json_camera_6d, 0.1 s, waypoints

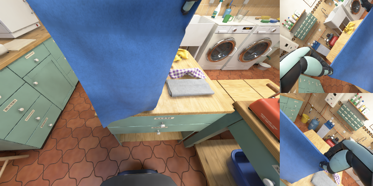R 70 -137 143, -13 57 81, -11 -82 56, 0, tips 13 34 103, 18 46 105, 4 45 104. L -143 -147 116, -3 54 84, -21 82 -53, 0, tips 11 -35 105, 15 -36 103, 6 -41 107. Base. Head -3 34. Camera 1241, 1 -64 -77
{"right": {"position": [0.070, -0.137, 0.143], "rotation": [-0.986, 0.014, -0.165, -0.106, -0.820, 0.562], "gripper": 0.000, "thumb": [0.013, 0.034, 0.103], "index": [0.018, 0.046, 0.105], "middle": [0.004, 0.045, 0.104]}, "left": {"position": [-0.143, -0.147, 0.116], "rotation": [0.977, 0.193, -0.086, -0.209, 0.820, -0.533], "gripper": 0.000, "thumb": [0.011, -0.035, 0.105], "index": [0.015, -0.036, 0.103], "middle": [0.006, -0.041, 0.107]}, "base": [0.000, 0.000, 0.000], "head": [-0.052, 0.600]}

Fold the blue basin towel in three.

{"right": {"position": [0.073, -0.127, 0.126], "rotation": [-0.991, 0.062, -0.122, -0.120, -0.825, 0.553], "gripper": 0.000, "thumb": [0.014, 0.048, 0.097], "index": [0.017, 0.035, 0.101], "middle": [0.003, 0.043, 0.103]}, "left": {"position": [-0.144, -0.126, 0.111], "rotation": [0.993, 0.107, -0.041, -0.111, 0.824, -0.555], "gripper": 0.001, "thumb": [0.015, -0.057, 0.097], "index": [0.017, -0.029, 0.100], "middle": [0.004, -0.032, 0.102]}, "base": [-0.001, 0.000, 0.001], "head": [-0.052, 0.602]}
